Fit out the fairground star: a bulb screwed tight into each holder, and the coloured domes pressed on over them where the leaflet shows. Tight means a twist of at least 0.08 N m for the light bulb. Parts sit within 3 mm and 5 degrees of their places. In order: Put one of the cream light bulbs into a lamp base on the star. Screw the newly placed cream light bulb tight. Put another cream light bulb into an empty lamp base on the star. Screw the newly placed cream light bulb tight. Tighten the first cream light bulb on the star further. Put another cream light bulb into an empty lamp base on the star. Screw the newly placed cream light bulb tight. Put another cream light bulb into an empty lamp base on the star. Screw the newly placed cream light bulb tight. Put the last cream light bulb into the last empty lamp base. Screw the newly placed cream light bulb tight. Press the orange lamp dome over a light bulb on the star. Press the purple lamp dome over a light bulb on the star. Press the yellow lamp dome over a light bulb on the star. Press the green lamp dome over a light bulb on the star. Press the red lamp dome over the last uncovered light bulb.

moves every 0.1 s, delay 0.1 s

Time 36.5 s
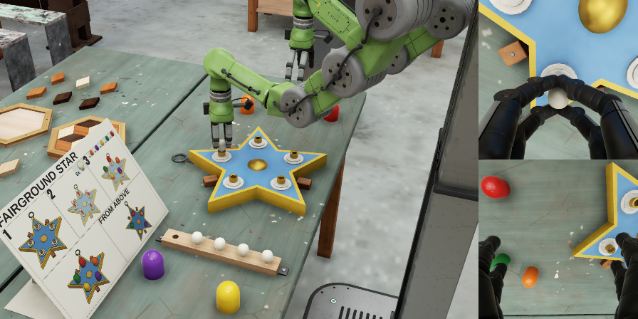C535 R543685624500600501466501406126t518426647i518574647m482574647r482426647e600649581 L483719579501600500494500400000t519504646i518494646m482495646r482505646e536655522

L501499499500549500500
L501499499500549500500
L501499499500548500500
L501499499500549500500
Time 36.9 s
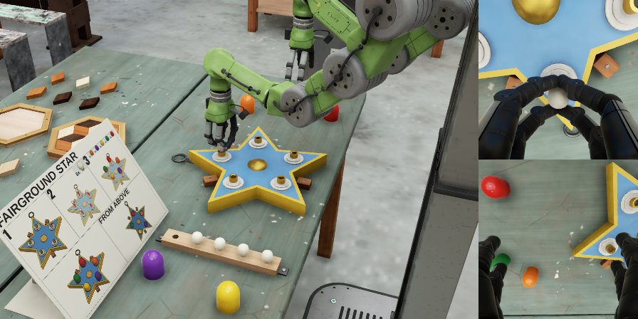C535 R543685624500600501466501406126t518426647i518574647m482574647r482426647e600649581 L483719579501600499428500431000t519504646i518494646m482495646r482505646e535654522

L501499499501549500500
L501499499501549500500
L501499499500547500500
L501499500500535501500
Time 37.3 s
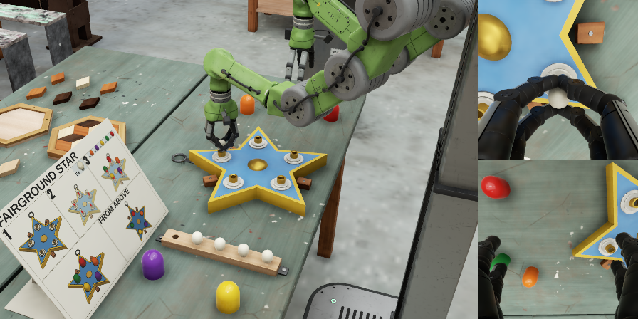C535 R543685624500600501466501406126t518426647i518574647m482574647r482426647e600649581 L483719578500600499400500503000t519504646i518494646m482495646r482505646e535654521

L501499500500523501500
L501498499500511500500t499488494i500520490m500519490r500481490
Lt499486492i500522487m500522488r500479488
L501499500500500500500t499490495i500517492m500516492r500484492
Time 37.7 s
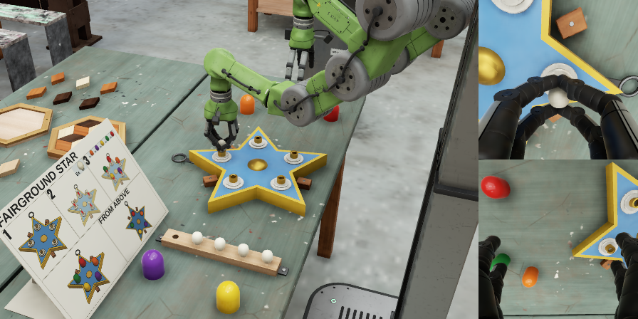C535 R543685624500600501466501406126t518426647i518574647m482574647r482426647e600649581 L484719578500600499402500518000t519504646i518494646m482495646r482505646e536654521

hold
L501499499500501500500t500488494i500519490m500518491r500482491
L501499499500508500500t500487493i500521488m500521489r500480489e499503500
L501499500500516500500t500488494i500519490m500518490r500482490
L501499500500530500500t500490495i500517492m500516492r500484492
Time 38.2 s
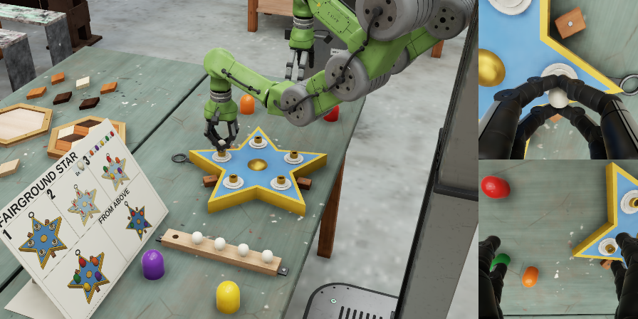C535 R543685624500600501466501406126t518426647i518574647m482574647r482426647e600649581 L484719578500600499404500527000t519504646i518494646m482495646r482505646e536654522

L500499500501542500500t499489494i500518491m500517491r500483491
L500500500501547500500t499487493i500520489m500519489r500480489
L501499500500548500500t499486492i500523487m500522488r500478488
L501499500500548500500t500485492i500524486m500523487r500477487
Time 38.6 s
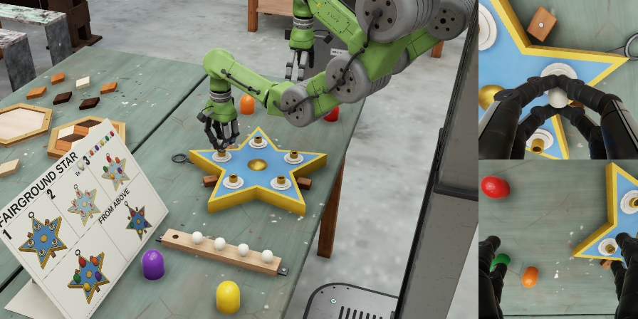C535 R543685624500600501466501406126t518426647i518574647m482574647r482426647e600649581 L483719578500600499444500583000t519504646i518494646m482495646r482505646e535654522

L501500500500548500500
L501499500500549500500
L501499500501549500500
L501499500501548500500
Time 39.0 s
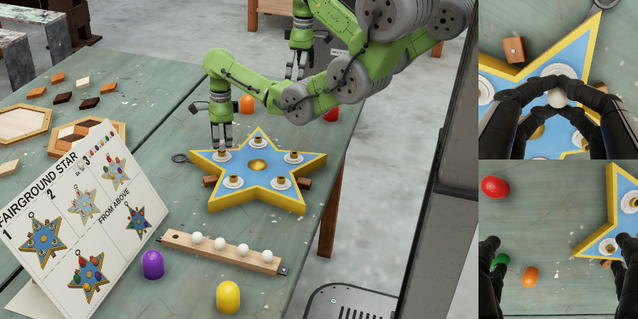C535 R542685624500600501466501406126t518426647i518574647m482574647r482426647e600649581 L483719578500600499505501600000t519504645i518494646m482495646r482505646e535653522

L501500499500548501500
L501499499500548500500e500502500
L501499499500548500500
L501499499500548500500
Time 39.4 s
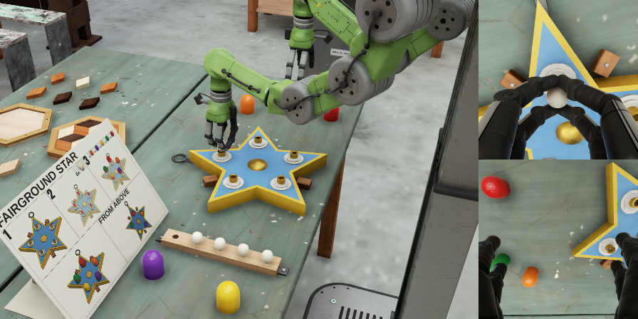C535 R543685624500600501466501406126t518426647i518574647m482574647r482426647e600649581 L483719578500600500571500571000t519504645i518494646m482495646r482505646e536653522

L501499500500546500500
L501500500500535500500
L501499500500523500500
L501499500500511500500
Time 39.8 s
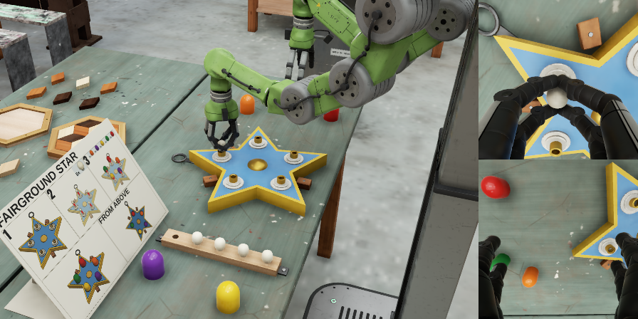C535 R543685624500600501466501406126t518426647i518574647m482574647r482426647e600649581 L483719578500600500598500519000t519504645i518494646m482495646r482505646e536652522

hold
hold
Li500523487m500522487r500478487
L501499500501500500500t499493495i500515491m500514492r500486492
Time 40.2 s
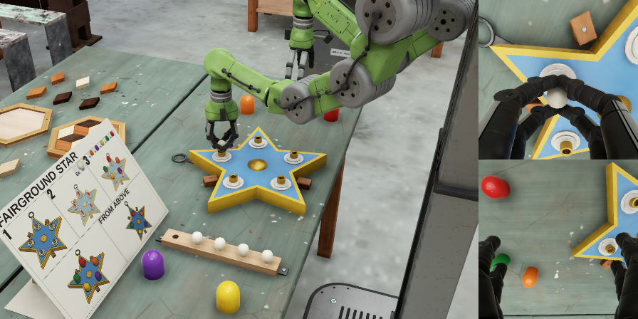C535 R543685624500600501466501406126t518426647i518574647m482574647r482426647e600649581 L483719578500600500599500513000t519504645i518494646m482495646r482505646e536652522

Lt499506499i500499498m500498498r500502498
Lt500515501i500488500m500487501r500513501
Li500486501m500486501r500514501
Lt500510502i500486502m500486502
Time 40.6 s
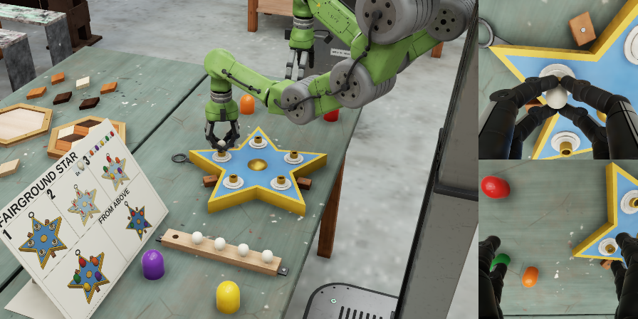C535 R543685624500600501466501406126t518426647i518574647m482574647r482426647e600649581 L483719578500600501599500513013t519516646i518486646m482487646r482514646e536652522

Li500493501
L500500498m500497500
L500500498500499500500
L501499498500493500500m500501500
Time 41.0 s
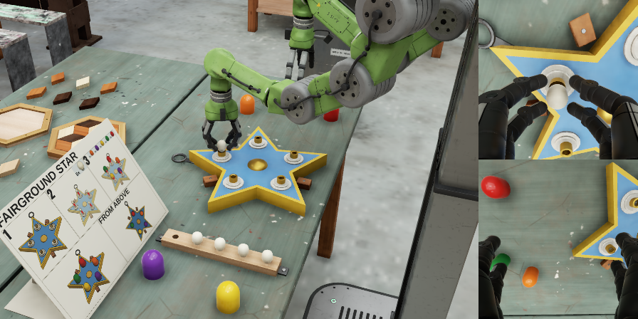C535 R543685624500600501466501406126t518426647i518574647m482574647r482426647e600649581 L483719578500600501599500515024t518520647i518480646m482479646r482519646e536652522

L501499499500484500500
L501500499500471500500
L501500499500458500500
L501499499500451500500
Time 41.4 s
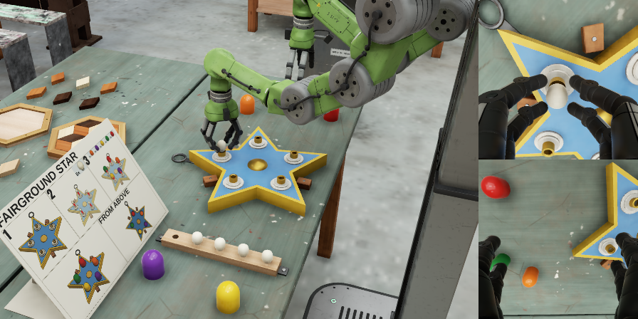C535 R543685624500600501466501406126t518426647i518574647m482574647r482426647e600649581 L483719578500600500585500553024t518520647i518480646m482480647r482519646e536653522

L500499499500449500500
L500499499500449500500
L500499499500448500500
L501499499500448500500
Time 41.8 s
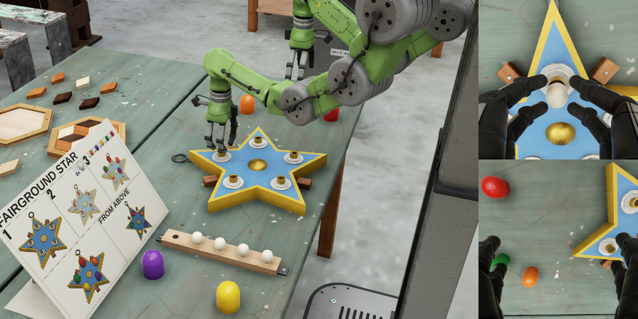C535 R543685624500600501466501406126t518426647i518574647m482574647r482426647e600649581 L483719578500600500523500597024t518520647i518480646m482480647r482519646e535654522

L501499499500448500500
L501500499500449500500
L500499499500449500500
L501499499500448500500
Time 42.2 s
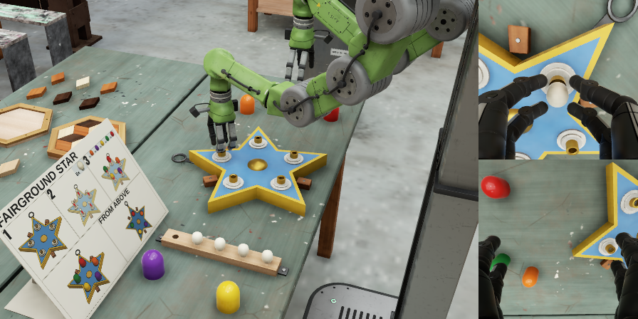C535 R543685624500600501466501406126t518426647i518574647m482574647r482426647e600649581 L483719578500600500448500585024t518520647i518480646m482480647r482519646e535654522

L501499499500448500500
L501500499500448500500
L500500499500448500500
L500499499500448500500
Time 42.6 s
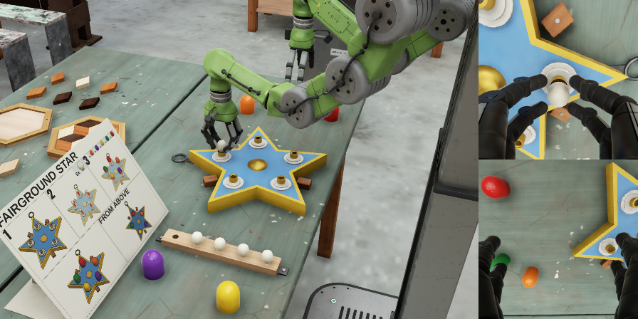C535 R543685624500600501466501406126t518426647i518574647m482574647r482426647e600649581 L484719579500600500403500522024t518520647i518480646m482480647r482519646e536655522

L501499499500449500500
L501499499500449500500
L500499499500448500500
L500499499500448500500
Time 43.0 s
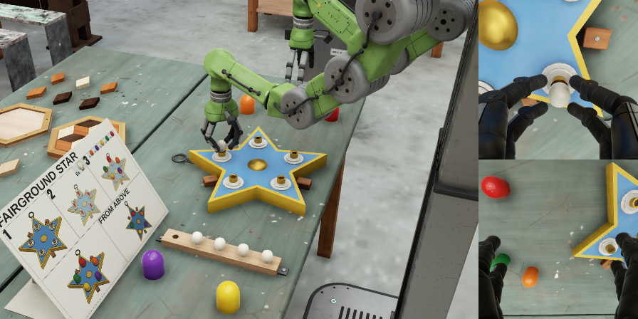C535 R543685624500600501466501406126t518426647i518574647m482574647r482426647e600649581 L483719579500600500421500439024t518520647i518480646m482480647r482519646e536656521

L501499499500448500500
L501500499500448500500
L501500499500449500500
L501499499500449500500
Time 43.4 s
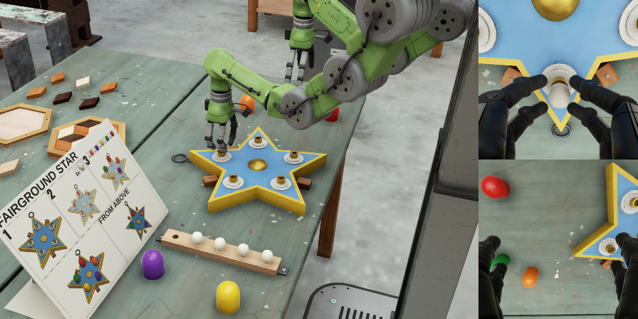C535 R543685624500600501466501406126t518426647i518574647m482574647r482426647e600649581 L483719579500600500478500403024t518520647i518480646m482480647r482519646e536656522

L501499499500448500500
L501499499500448500500
L501499499500448500500
L500499499500450500500
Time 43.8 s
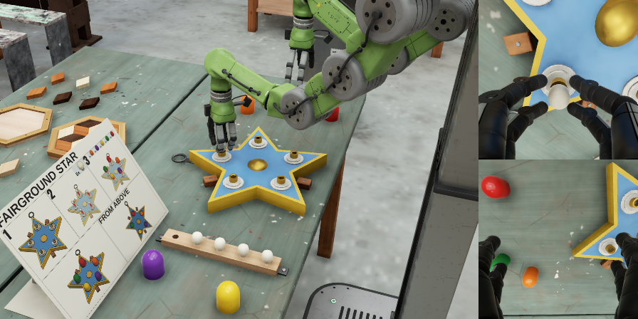C535 R543685624500600501466501406126t518426647i518574647m482574647r482426647e600649581 L483719579501600500554500416024t518520647i518480646m482480647r482519646e536656522

L500500498500454500500
L501500498501465500500
L501499499501478501500
L501499499500490501500
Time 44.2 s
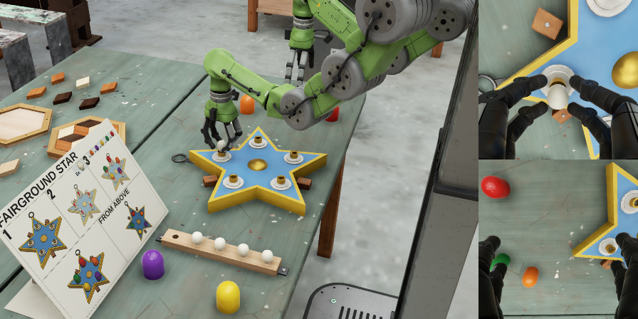C535 R543685624500600501466501406126t518426647i518574647m482574647r482426647e600649581 L483719578500600501589500455024t518520647i518480646m482480647r482519646e536656522

hold
hold
Lt500496500i500502500m500503500r500498500
Lt500494500i500505500m500505500r500495500
hold
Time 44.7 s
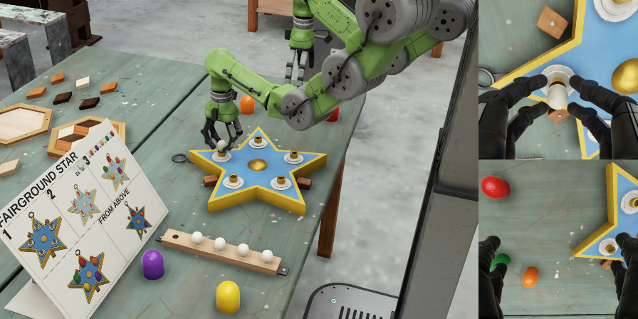C535 R543685624500600501466501406126t518426647i518574647m482574647r482426647e600649581 L483719578500600500590500457021t518518647i518480646m482481647r482519646e536656522

Lt500494500i500505500m500505500r500495500
Lt500494500i500505500m500505500r500495500
Lt500494500i500505500m500505500r500495500
Lt500494500i500505500m500505500r500495500
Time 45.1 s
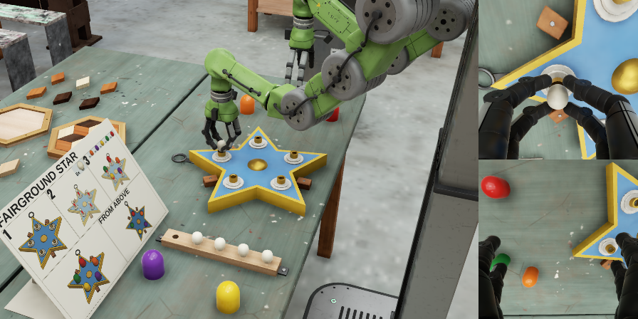C535 R543685624500600501466501406126t518426647i518574647m482574647r482426647e600649581 L483719578500600500590500457008t518510647i518486647m482487647r482513646e536656522

Lt500495500i500505500m500505500r500495500
L500499499500501500500i500505500m500502500r500495500
L500499499500507500500i500505500m500500499r500495500
L501500499500516500500i500503499m500502499r500497499
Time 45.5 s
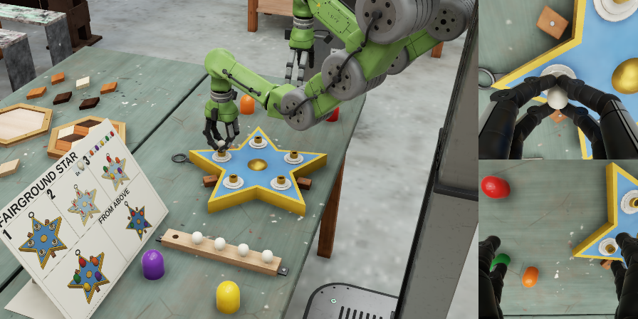C535 R543685624500600501466501406126t518426647i518574647m482574647r482426647e600649581 L483719578500600500589500455000t518505647i518491647m482490647r482509647e536656522

L501500499500531500500t500493497i500508496m500509496r500492496
L501499500500543500500t500490495i500512494m500514495r500488494
L501499500500547500500t500489495i500513494m500513495r500487494
L501499500500549499500t500489494i500515493m500513494r500486493
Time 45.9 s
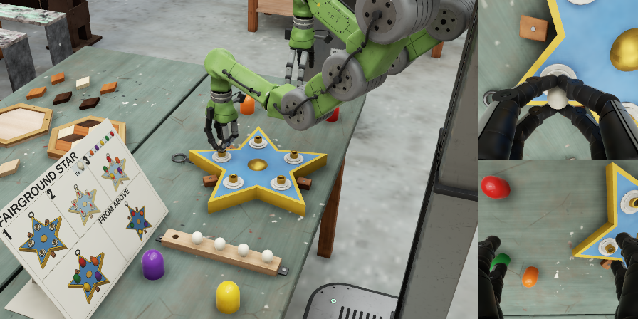C535 R542685624500600501466501406126t518426647i518574647m482574647r482426647e600649581 L483719579500600500548500412000t518504647i518492646m482495645r482507646e536656522

L501499500500550499500t500488494i500517492m500515493r500483492
L501499500500549500500t500487493i500519490m500517491r500481490
L501499499500548500500t500485492i500522489m500519490r500479489
L501498499500549500500t500484491i500524487m500521488r500477487
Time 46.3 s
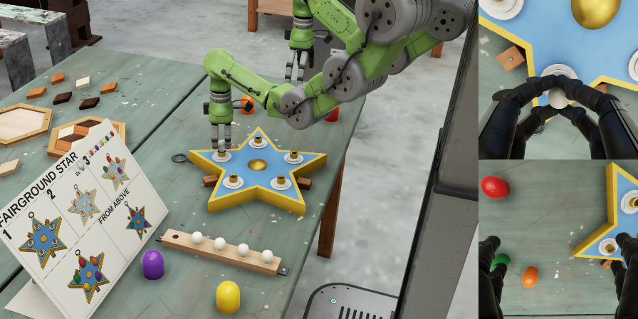C535 R543685624500600501466501406126t518426647i518574647m482574647r482426647e600649581 L483719579501600500475500403000t519503646i518493646m482496645r482506646e535656522

L501499499500549500500
L501499500500549500500
L501499500500549500500
L501499499501549500500
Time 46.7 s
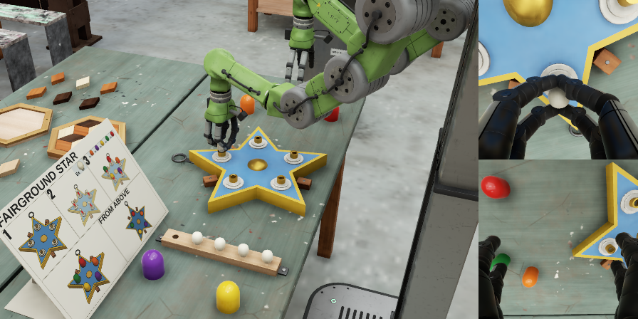C535 R543685624500600501466501406126t518426647i518574647m482574647r482426647e600649581 L483719579501600499422500438000t519503646i518493646m482496645r482506646e535655522

L501499499501549500500
L501499499500547500500
L500499500500536500500
L500499500500523500500
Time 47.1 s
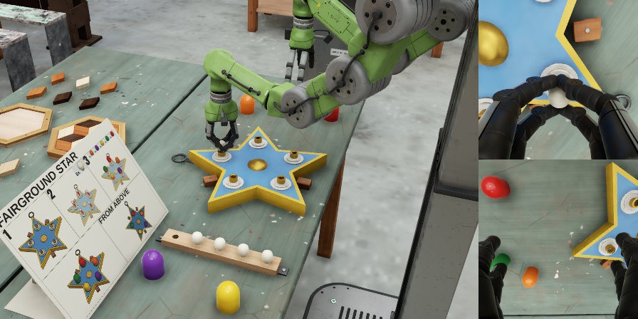C535 R543685624500600501466501406126t518426647i518574647m482574647r482426647e600649581 L484719579500600499400501509000t519503646i518493646m482496645r482506646e535654522

L501499500500511501500
L501499500
L500499500500500500500
hold
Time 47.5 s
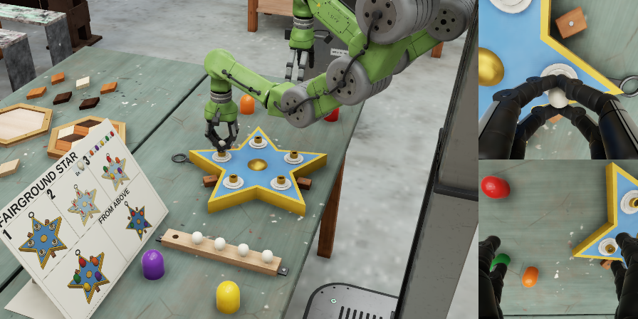C535 R543685624500600501466501406126t518426647i518574647m482574647r482426647e600649581 L484719578500600499402500519000t519503646i518493646m482496645r482506646e536654522

hold
Li500523487m500520489
Lt499492494i500515492m500512493r500485492
Lt499506499i500500498m500497499r500501498
Lt499516500i500489500m500486501r500512500
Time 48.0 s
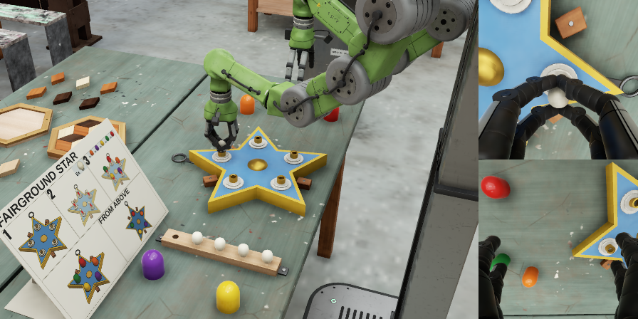C535 R543685624500600501466501406126t518426647i518574647m482574647r482426647e600649581 L483719578500600499402500519000t519505646i518493646m482495645r482506646e535654522

Lt500515501i500487501m500485502r500514501
Lt500513501i500487502m500488502
Lt500505501i500493501r500506501
Lt500501500i500498500
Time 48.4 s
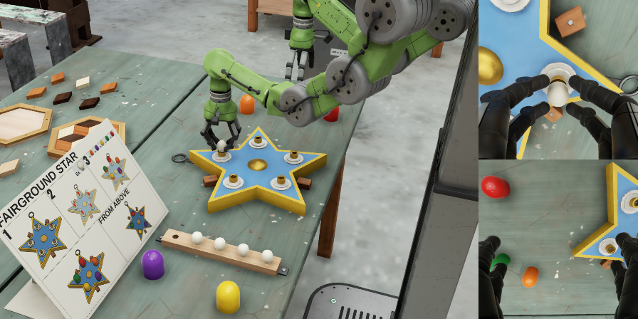C535 R543685624500600501466501406126t518426647i518574647m482574647r482426647e600649581 L483719579500600499402500519024t519520646i518480647m482481646r482519646e535654522

L501499498
hold
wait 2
Lt500506500i500494500m500494500r500506500
Lt500508500i500492500m500492500r500508500
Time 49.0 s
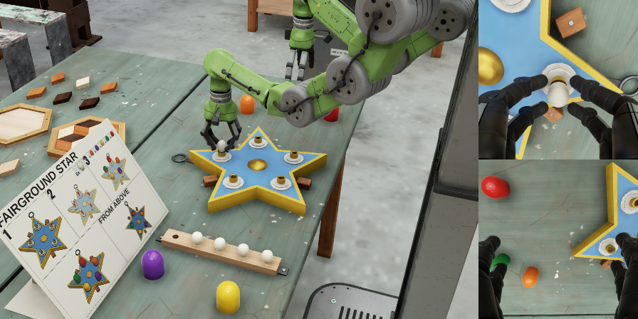C535 R543685624500600501466501406126t518426647i518574647m482574647r482426647e600649581 L483719579500600499402500518025t518521646i518480646m482480647r482520647e535654522

hold
hold
Lm500498500r500502500
hold
L501499500
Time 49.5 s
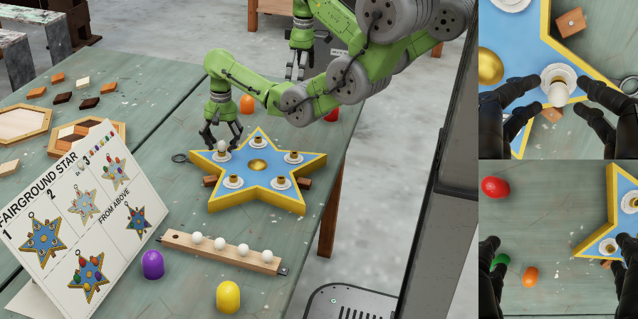C535 R543685624500600501466501406126t518426647i518574647m482574647r482426647e600649581 L483719579500600499402500518039t518528646i518472646m482473647r482527647e535654522

L501499502
L502500505
L503500508
L503499508
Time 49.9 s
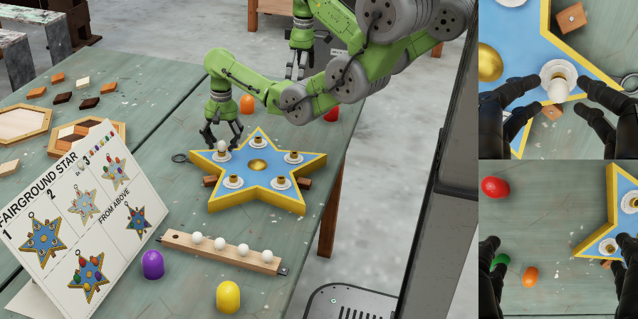C535 R543685624500600501466501406126t518426647i518574647m482574647r482426647e600649581 L484719581500600499402500518039t518528646i518472646m482472647r482528647e535653523

L501499506
L501500502
L501499500
hold
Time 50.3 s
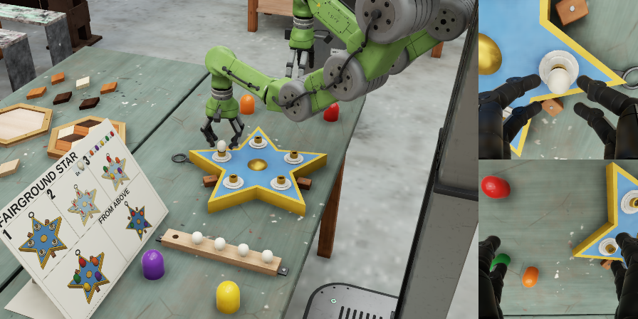C535 R543685624500600501466501406126t518426647i518574647m482574647r482426647e600649581 L484719583500600499402500518039t518528646i518472646m482472647r482528647e535653525

Lt500498500i500502500m500503500r500497500
Lt500495500i500505500m500505500r500495500
hold
Lt500495500i500505500m500505500r500495500
Lt500495500i500505500m500505500r500495500
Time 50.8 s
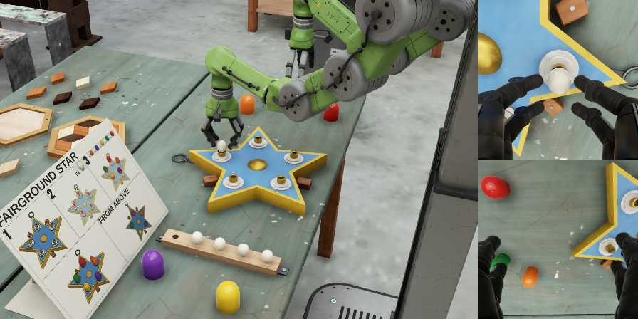C535 R543685624500600501466501406126t518426647i518574647m482574647r482426647e600649581 L484719583500600499402500518031t518524646i518476646m482477647r482523647e535653525

Lm500505500r500495500
Lt500496500i500505500m500505500r500495500
Lt500495500i500505500m500505500r500495500
Lt500501500i500500501m500505500r500495500
